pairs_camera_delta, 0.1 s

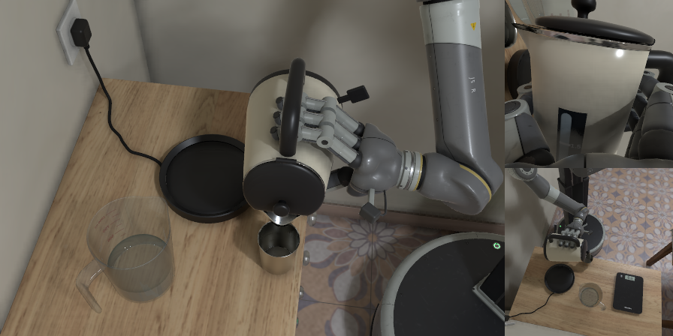R 48 -29 899, -98 -17 5, 7 -65 -76, 127, tips 0 -87 173, 30 62 178, 0 63 178, -30 64 179. Camera 886, 0 -58 -82

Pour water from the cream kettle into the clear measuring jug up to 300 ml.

position x=-1 y=-1 z=-7 rotation rx=+3.5 ry=+0.6 rz=-0.4 grip=-15 thumb thumb_x=+0 thumb_y=+33 thumb_z=+6 index index_x=+0 index_y=-19 index_z=+0 middle middle_x=+0 middle_y=-17 middle_z=+0 ring ring_x=+0 ring_y=-12 ring_z=+0
